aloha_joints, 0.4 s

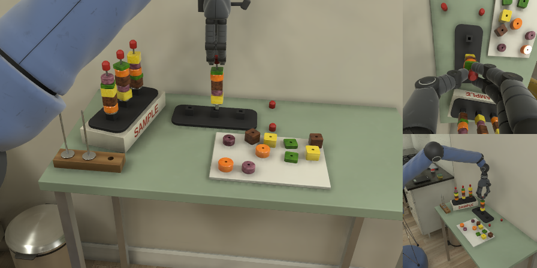R joints -38 140 18 86 -68 40 -57, 765 -602 195, -9 -3 -100, -99 10 9, 3, tips 0 -13 174, 15 12 176, -15 14 176. Torso joints 606. Base. Camera -336 -565 674, 83 0 -56, 1 -100 1
[-0.656, 2.435, 0.320, 1.506, -1.187, 0.689, -1.002, 0.02, 0.000, -0.013, 0.174, 0.015, 0.012, 0.176, -0.015, 0.014, 0.176, 0.606, 0.000, 0.000, 0.000]

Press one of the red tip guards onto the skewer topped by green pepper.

[-0.671, 2.439, 0.327, 1.504, -1.178, 0.687, -0.991, 0.00, 0.000, -0.004, 0.170, 0.015, 0.006, 0.173, -0.015, 0.004, 0.172, 0.606, 0.000, 0.000, 0.000]
